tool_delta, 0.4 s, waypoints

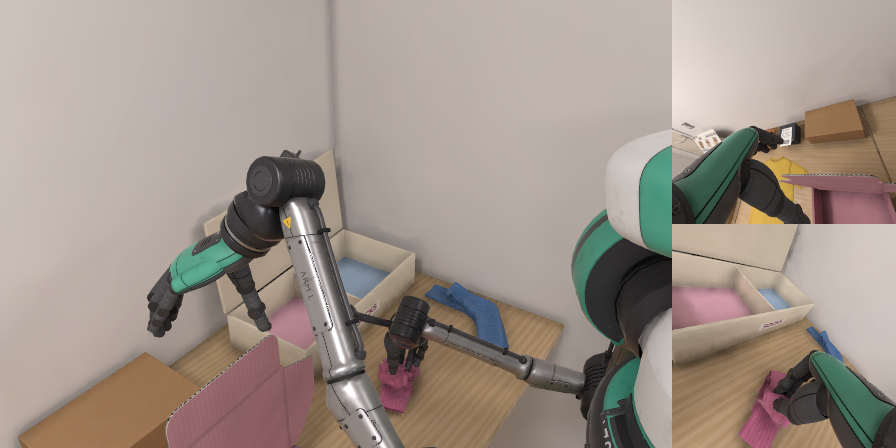R 85 847 925, -10 99 2, 20 0 98, 0, tips 14 37 125, 21 52 126, 4 52 126, -13 47 121, -28 48 110. L -159 483 612, 0 100 0, 99 0 -15, 96, tips 15 12 123, 21 -106 124, 4 -106 125, -13 -107 122, -28 -104 102. Base. Camera 913, -1 50 86, 100 3 0

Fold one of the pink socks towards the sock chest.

R503469527499500511499t503520493i499488495m500494497r500501500l500500500 L499500500500500500500 B500500500
